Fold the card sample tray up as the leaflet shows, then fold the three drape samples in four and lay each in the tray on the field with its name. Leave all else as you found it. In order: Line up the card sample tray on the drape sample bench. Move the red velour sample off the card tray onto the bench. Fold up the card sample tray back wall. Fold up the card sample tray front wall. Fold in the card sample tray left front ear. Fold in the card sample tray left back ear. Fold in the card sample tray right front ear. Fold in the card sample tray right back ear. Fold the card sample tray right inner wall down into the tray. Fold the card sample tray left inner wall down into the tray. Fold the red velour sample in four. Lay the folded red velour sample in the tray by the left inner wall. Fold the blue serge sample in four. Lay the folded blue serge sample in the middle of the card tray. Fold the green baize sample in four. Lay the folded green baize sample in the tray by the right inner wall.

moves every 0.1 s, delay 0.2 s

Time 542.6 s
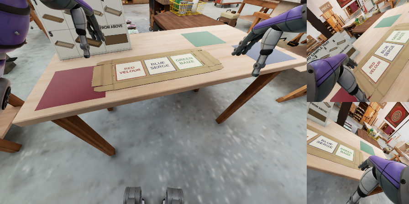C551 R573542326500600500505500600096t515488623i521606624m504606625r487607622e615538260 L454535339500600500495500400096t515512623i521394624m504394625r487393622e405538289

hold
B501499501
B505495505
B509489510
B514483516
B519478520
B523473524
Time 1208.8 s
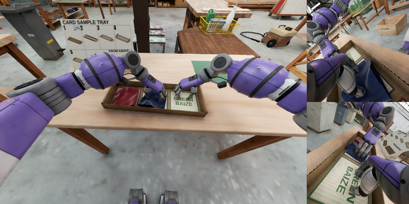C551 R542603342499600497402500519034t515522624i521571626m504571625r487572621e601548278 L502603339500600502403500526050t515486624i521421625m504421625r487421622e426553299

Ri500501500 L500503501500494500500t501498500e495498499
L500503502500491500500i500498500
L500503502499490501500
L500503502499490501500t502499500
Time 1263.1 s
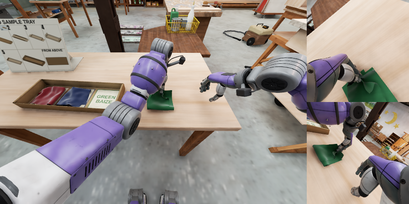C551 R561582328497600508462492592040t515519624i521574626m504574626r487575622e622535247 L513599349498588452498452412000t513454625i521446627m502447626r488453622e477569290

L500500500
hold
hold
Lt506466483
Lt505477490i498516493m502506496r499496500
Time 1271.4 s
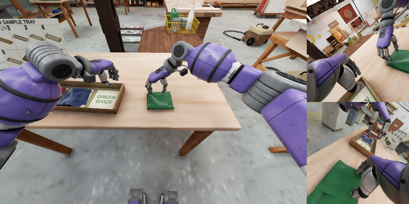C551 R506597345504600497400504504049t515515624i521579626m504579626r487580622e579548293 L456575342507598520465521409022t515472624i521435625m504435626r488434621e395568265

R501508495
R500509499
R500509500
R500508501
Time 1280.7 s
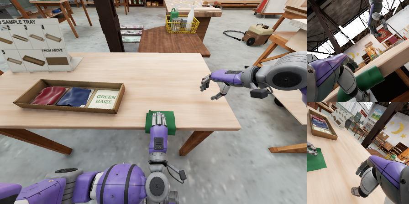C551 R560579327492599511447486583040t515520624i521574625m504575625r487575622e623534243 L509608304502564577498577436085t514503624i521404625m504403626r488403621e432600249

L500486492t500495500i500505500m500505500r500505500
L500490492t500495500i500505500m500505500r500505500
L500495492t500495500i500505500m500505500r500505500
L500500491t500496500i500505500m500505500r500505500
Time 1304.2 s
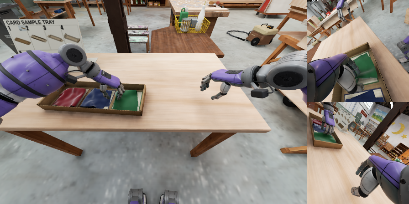C551 R560579327492599511447486583040t515520624i521574625m504575625r487575622e623534243 L452595335483598497403483481030t515476624i521430625m504431625r487430621e393550276

L497507501500501500500
L498506501500501500500
L498506500500501500500
L498506500500501500500
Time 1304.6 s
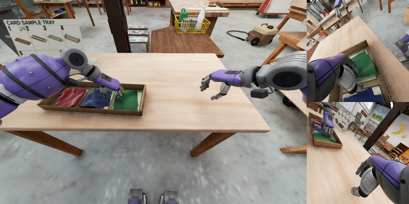C551 R560579327492599511447486583040t515520624i521574625m504575625r487575622e623534243 L450598336483598497403483483030t515476624i521430625m504431625r487430621e393550276

L497506500500501500500
L498504500500501500500
L499502500
hold
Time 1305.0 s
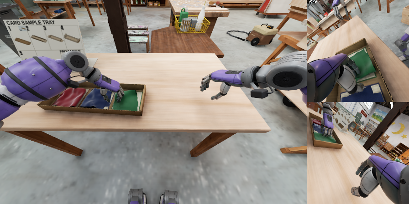C551 R560579327492599511447486583040t515520624i521574625m504575625r487575622e623534243 L449601336483598497403483484030t515476624i521430625m504431625r487430621e393551276

hold
L500494500500500499500t500506500i500494500m500493500r500494500
L499489500500500498500t500512500i500486500m500488500r500488500
L499486501501500498500t500516500i500483500m500484500r500486501
L500486500501500498500t500514500i500486500m500486500r500486500
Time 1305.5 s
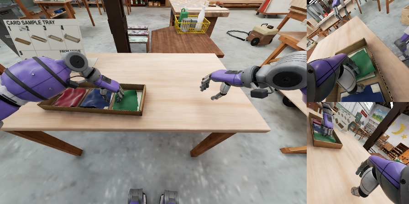C551 R560579327492599511447486583040t515520624i521574625m504575625r487575622e623534243 L449599336484599497402484485042t515481624i521424625m504425625r487424621e393551275

L500483500t500509500i500493500
L499481501
L499479501
L502480499
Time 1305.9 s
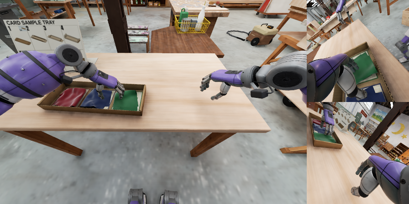C551 R560579327492599511447486583040t515520624i521574625m504575625r487575622e623534243 L449592336486599498402486484069t515495624i521411625m504411625r487411621e392549275

L514485495500501500500
L528488492501502500500
L535491491502503500500
L535491491503503500500
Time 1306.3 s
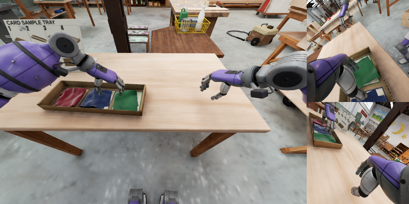C551 R560579327492599511447486583040t515520624i521574625m504575625r487575622e624534243 L453586335486599498402486485070t515496624i521411625m504411625r487410621e392547276

L534491490503503500500e510499512
L535491488502503500500e511498513
L535491488502503500500
L531492490502502500500
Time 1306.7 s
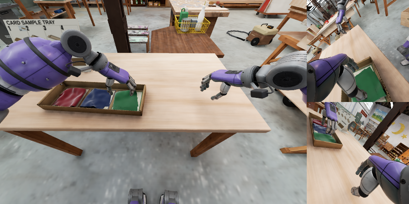C551 R560579327492599511447486583040t515520624i521574625m504575625r487575622e623534243 L469581330486599503402486489070t515496624i521411625m504411625r487410621e398547283

L519495494
L507498497
L500499499500501500500
L500500500
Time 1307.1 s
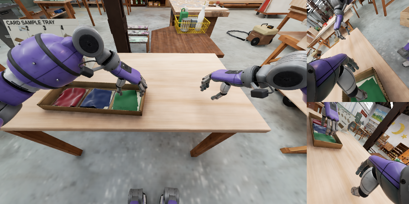C551 R560579327492599511447486583040t515520624i521574625m504575625r487575622e623534243 L477579327485599505401486491070t515496624i521411625m504411625r487410621e401547286

hold
hold
B500503500
B500510500
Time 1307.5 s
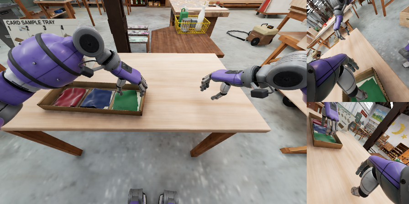C551 R560579327492599511447486583040t515520624i521574625m504575625r487575622e623534243 L477579327485599506401486492070t515496624i521411625m504411625r487410621e402547286

B500518500
B500524500
B500530500
B499533500
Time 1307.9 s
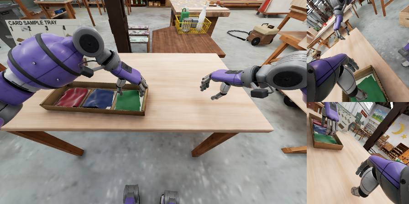C551 R560579327492599511447486583040t515520624i521574625m504575625r487575622e623534243 L477579327485599506401486492070t515496624i521411625m504411625r487410621e401547286

B499535500
B500535501
B500534501
B500531500
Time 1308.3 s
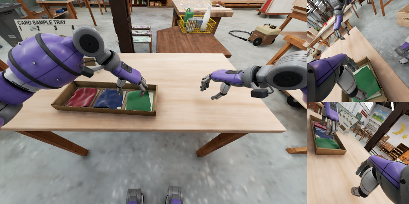C551 R560579327492599511447486583040t515520624i521574625m504575625r487575622e624534243 L478579327485599506401486492070t515496624i521411625m504411625r487410621e402547286

B500526500
B500519500
B499512500
hold
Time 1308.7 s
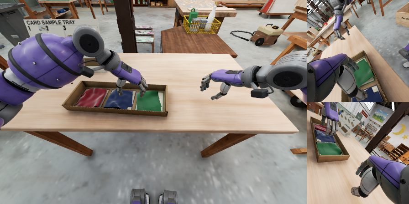C551 R560579327493599511447486583040t515520624i521574625m504575625r487575622e624534243 L478579327486599506401486492070t515496624i521411625m504411625r487410621e402547286

hold
hold
hold
hold
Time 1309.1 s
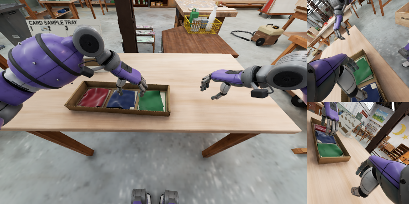C551 R560579327492599511447486583040t515520624i521574625m504575625r487575622e623534243 L477579327485599506401486492070t515496624i521411625m504411625r487410621e401547286

hold
hold
hold
R492499505499494499500 L500500499501501500500
R485499510498489499500 L500500498
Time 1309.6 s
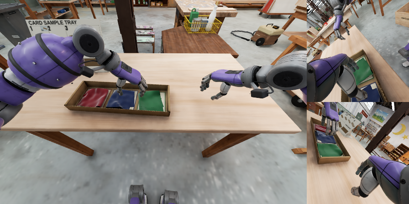C551 R560579327492599511447486583040t515520624i521574625m504575625r487575622e623534243 L477579327485599506401486492070t515496624i521411625m504411625r487410621e402547286

R482499513498486499500 L500500499502502500500
R481499514498485498500 L500500499502502500500
R481498513498486498500 L500500498502502500500
R481498513498486499500 L500500498502502500500
